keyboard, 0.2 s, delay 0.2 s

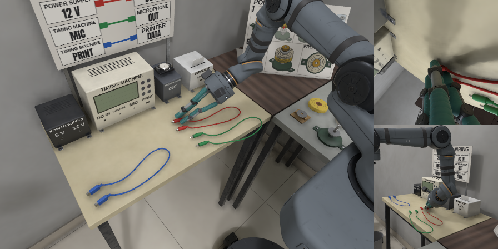R 23 613 577, -75 57 -34, 52 82 24, 18. Camera 633, 5 75 66, 100 -7 0

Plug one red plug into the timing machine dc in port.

> x8
